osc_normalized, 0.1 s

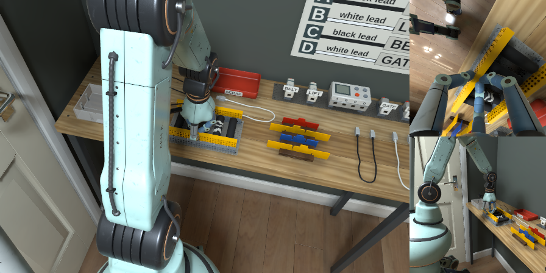R 312 -141 853, -1 0 -100, 94 -33 -1, 6, tips 0 -14 145, 5 8 142, -6 8 142. Base. Camera -276 -68 1612, 60 -10 -80, -12 -99 3

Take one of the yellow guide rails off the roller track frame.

[0.001, 0.000, 0.039, 0.000, 0.000, 0.000, 0.61, 0.000, 0.000, 0.000, -0.010, 0.006, -0.009, 0.006, 0.006, -0.006, 0.000, 0.000, 0.000]
